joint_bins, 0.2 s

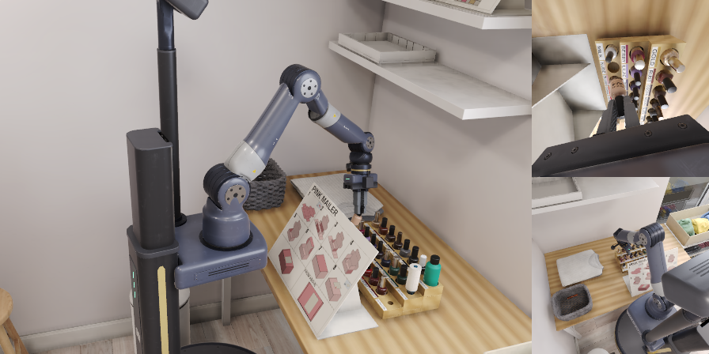R joints -2 43 83 -21 64 97, 515 -56 184, -12 -33 -94, 98 8 -15, 15. Torso joints 534. Base. Camera -482 -1271 1034, 42 80 -44, 89 -45 4

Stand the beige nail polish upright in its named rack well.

121 128 143 105 116 163 23 128 128 128 128
